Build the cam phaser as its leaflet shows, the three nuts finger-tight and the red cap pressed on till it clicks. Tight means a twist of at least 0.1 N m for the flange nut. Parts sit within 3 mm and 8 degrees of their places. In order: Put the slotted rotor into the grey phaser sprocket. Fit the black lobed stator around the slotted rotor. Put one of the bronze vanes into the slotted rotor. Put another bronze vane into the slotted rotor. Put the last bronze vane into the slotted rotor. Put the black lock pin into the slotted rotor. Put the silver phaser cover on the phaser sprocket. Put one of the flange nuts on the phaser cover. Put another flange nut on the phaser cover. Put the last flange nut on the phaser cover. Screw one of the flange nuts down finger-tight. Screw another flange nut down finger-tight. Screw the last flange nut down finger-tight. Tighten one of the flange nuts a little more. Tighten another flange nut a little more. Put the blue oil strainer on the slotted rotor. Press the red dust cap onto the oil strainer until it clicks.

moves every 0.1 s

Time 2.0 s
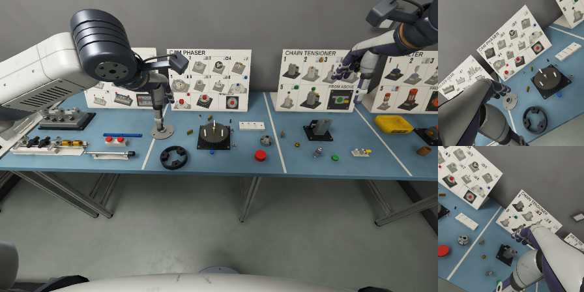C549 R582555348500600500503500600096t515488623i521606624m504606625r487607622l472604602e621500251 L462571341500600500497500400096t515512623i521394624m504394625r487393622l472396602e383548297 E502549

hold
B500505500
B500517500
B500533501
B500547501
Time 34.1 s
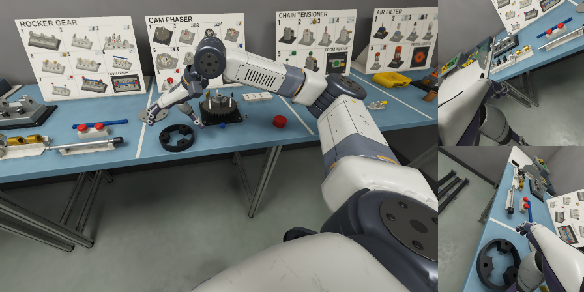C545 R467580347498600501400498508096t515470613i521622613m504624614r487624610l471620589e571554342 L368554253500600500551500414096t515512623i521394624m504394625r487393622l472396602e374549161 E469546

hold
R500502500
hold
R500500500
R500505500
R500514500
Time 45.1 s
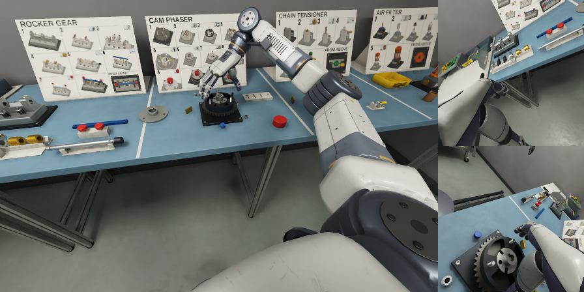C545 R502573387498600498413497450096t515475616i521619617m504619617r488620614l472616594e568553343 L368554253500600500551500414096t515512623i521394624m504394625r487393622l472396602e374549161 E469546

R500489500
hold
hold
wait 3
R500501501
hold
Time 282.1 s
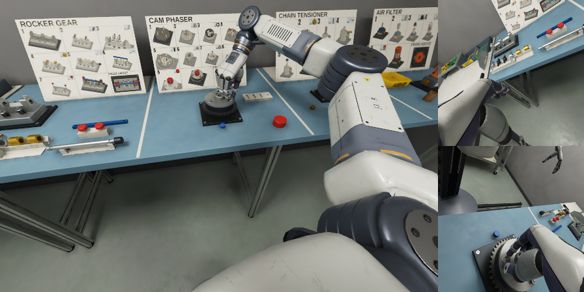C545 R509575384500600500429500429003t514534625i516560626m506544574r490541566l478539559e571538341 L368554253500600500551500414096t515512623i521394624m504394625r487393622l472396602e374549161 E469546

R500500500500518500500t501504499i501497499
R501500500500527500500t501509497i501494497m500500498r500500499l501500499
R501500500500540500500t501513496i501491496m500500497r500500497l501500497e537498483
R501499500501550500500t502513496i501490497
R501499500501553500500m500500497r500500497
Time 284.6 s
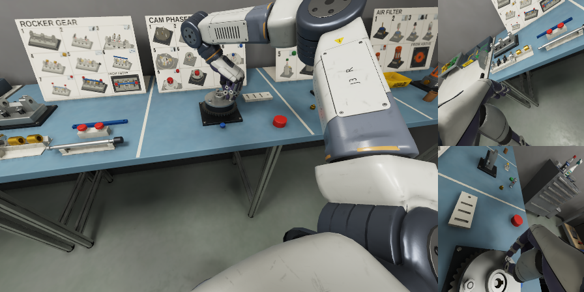C545 R510575384500600501595501470002t513535624i516558625m506545562r490543556l478542551e546515338 L368554253500600500551500414096t515512623i521394624m504394625r487393622l472396602e374549161 E469546

R500499500500511500500
R500499500500504500500
hold
Rt505512496
Rt503507498i501494498
R500499500t500501500i500499500
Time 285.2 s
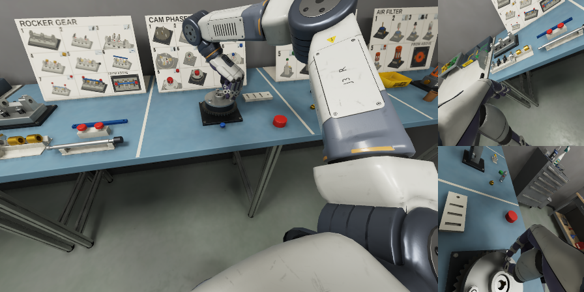C545 R510574384500600500592500460002t513535624i516558625m506545562r490543556l478542551e543515337 L368554253500600500551500414096t515512623i521394624m504394625r487393622l472396602e374549161 E469546

R500497500500497500500t500498500i500502500
R500493500500491500500t500496500i499504500
R500489500500480500500t501493500i500507500m500500502r500499501l500499501
R500485500500465500500t501494500i499506500r500500503l501497503
R500484499500461500500m500499507r500499504l501497504e520481489
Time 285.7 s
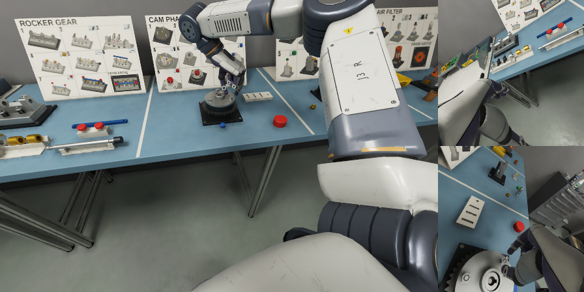C545 R510569384500600500600500496013t514528624i515566626m507545564r490542558l478540553e547511335 L368554253500600500551500414096t515512623i521394624m504394625r487393622l472396602e374549161 E469546

R500490499500476500500t501499500m500497506r501497505l500499504
Rm500499507r500498506l500500503
Rm500500505
Rr500501503l501500502
Ri500501500r500500502
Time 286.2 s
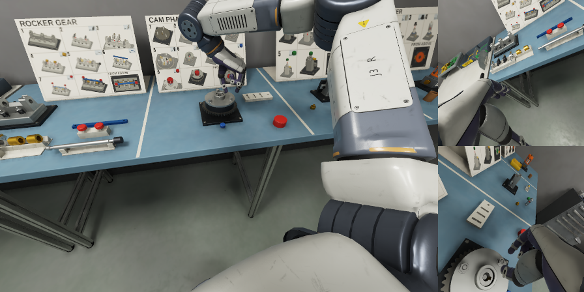C545 R510568384500600500600500509013t515527624i515567626m507543573r490540565l478540557e550508333 L368554253500600500551500414096t515512623i521394624m504394625r487393622l472396602e374549161 E469546

Rt500493501i499509501
Rt500480502i499523502m500500501r500500501
Rt501468500i500529500l500500501
Rt501468498i501528497
Rt500478496i501518496l500500502
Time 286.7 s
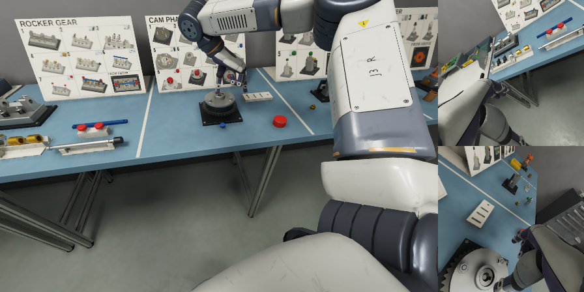C545 R510568384500600500600500509062t515494625i515600625m507543574r490540566l478540558e550508333 L368554253500600500551500414096t515512623i521394624m504394625r487393622l472396602e374549161 E469546

hold
Rt500496499
hold
hold
R500501500500489500500t500516502i500490502
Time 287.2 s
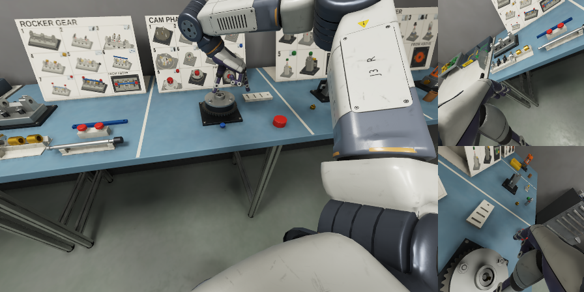C545 R510568384500600500599500510072t515488623i515605624m507543574r490540566l478540560e550508333 L368554253500600500551500414096t515512623i521394624m504394625r487393622l472396602e374549161 E469546

R500502500500479500500t500512502i500489502
R501503500500474500500t500513501i500487501
R501503500500473500500t500507496i500489493
R500503500500473500500t500509490i500490489e521498495
R500503500500474500500t500511484i501488483e523504497
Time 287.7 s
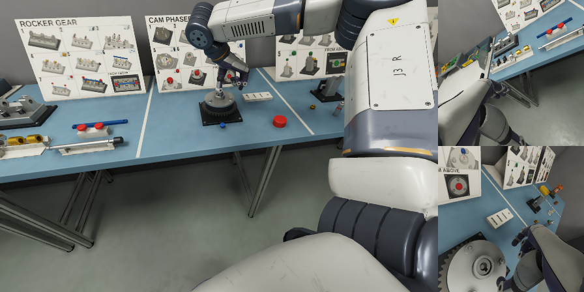C545 R510570384500600500584500555040t515508619i515584617m507543574r490540566l478540560e560507332 L368554253500600500551500414096t515512623i521394624m504394625r487393622l472396602e374549161 E469546

R500503500500475500500t500510486i501490488e527511500
R501504500500474501500t501512490i501489493
R501503501500474501500t501512496i501490498e528516500
R501502500500474500500t501508498i501495499
R500503500500474500500t501507500i501495500e526518499
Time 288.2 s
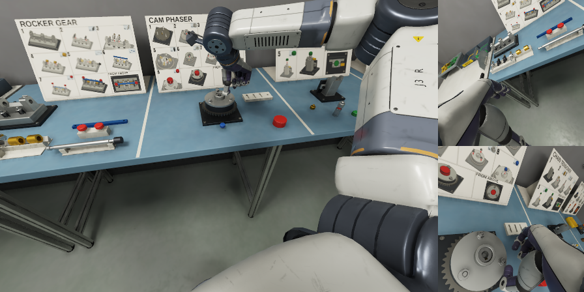C545 R510571384500600499550500587017t517524607i517569607m507543574r490540566l478540560e573514331 L368554253500600500551500414096t515512623i521394624m504394625r487393622l472396602e374549161 E469546

R500502500500474500500t500497500i500499500e527522499
R501503501500474500500t500498499i501497499m500500499r500500498l501500499
R501503501500474501500t500501500i500498500m500500501r500499500l500499500
R500502500500474501500r500500501
R500502500500475500500t501504500r500500501
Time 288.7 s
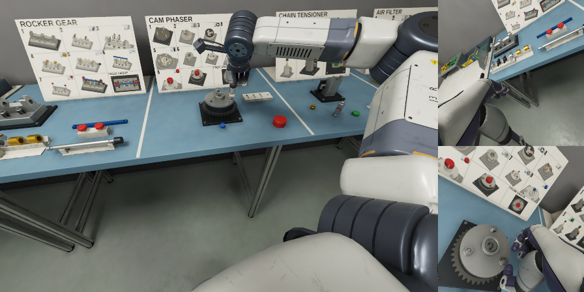C545 R510572384500600499505501600014t517526607i517566608m507543574r490540566l478539559e586524329 L368554253500600500551500414096t515512623i521394624m504394625r487393622l472396602e374549161 E469546

R501503500500478500500t500501500i500499500
R501503500500482501500t500503499i500496499m500500498r500500498l501501499
R500502500500490501500t500500499i500499500m499500500r500500499l501500500
R500501500500496500500t500503499i500497499m500500499r500500499l501500499
Rt501500500i500502500m500500501r500500501l500500501
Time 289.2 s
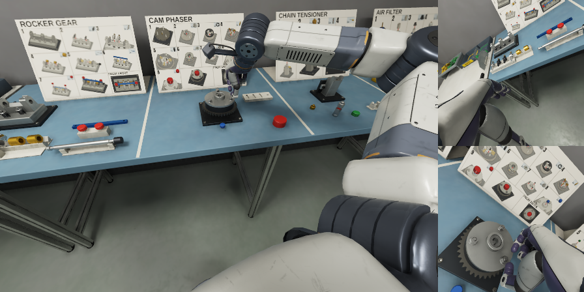C545 R510573384500600499483501598010t517529606i518564607m506543574r490540565l479539559e592528328 L368554253500600500551500414096t515512623i521394624m504394625r487393622l472396602e374549161 E469546

Rt500500501
R500501500i500502501
R500507500500497500500
R500513500500494500500
R501514500500495500500e504504498
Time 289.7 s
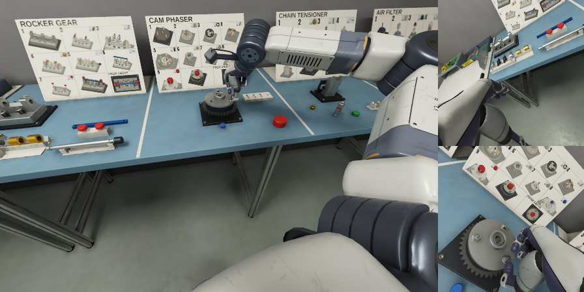C545 R510577384500600499478501598011t517528607i518566608m506543574r490540566l479539560e593530327 L368554253500600500551500414096t515512623i521394624m504394625r487393622l472396602e374549161 E469546

R500512500
R500506500500499500500
hold
R500500500
hold
Rt500505500i500495500
